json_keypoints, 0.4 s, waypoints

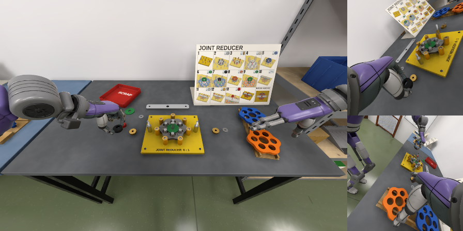R 425 -367 88, 0 -2 -100, 14 99 -2, 96, tips 15 -7 124, 27 143 98, 4 133 118, -10 35 63. L 455 211 83, 0 0 -100, -86 50 0, 17, tips 15 -25 124, 15 -69 125, 6 -45 63, -10 -43 56. Base. Head 0 45. Camera 181 0 418, 71 0 -71, 0 -100 0
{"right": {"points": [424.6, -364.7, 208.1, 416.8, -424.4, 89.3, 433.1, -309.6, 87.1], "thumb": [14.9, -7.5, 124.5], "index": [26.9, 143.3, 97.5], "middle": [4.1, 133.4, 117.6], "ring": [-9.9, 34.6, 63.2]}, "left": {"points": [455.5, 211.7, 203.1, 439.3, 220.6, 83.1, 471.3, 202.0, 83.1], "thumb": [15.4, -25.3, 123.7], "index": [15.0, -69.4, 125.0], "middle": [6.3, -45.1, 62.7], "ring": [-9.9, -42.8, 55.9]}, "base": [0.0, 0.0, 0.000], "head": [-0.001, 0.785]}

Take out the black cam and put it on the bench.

{"right": {"points": [424.8, -364.7, 208.0, 416.9, -424.6, 89.2, 433.2, -309.7, 86.9], "thumb": [14.4, -8.1, 124.5], "index": [27.0, 144.4, 96.0], "middle": [4.1, 133.0, 118.0], "ring": [-9.9, 35.1, 63.9]}, "left": {"points": [450.0, 260.2, 152.9, 439.7, 265.9, 33.0, 459.1, 254.6, 32.9], "thumb": [16.1, -35.4, 121.3], "index": [16.2, -60.2, 123.1], "middle": [6.4, -45.2, 62.6], "ring": [-9.8, -42.4, 56.5]}, "head": [0.001, 0.784]}
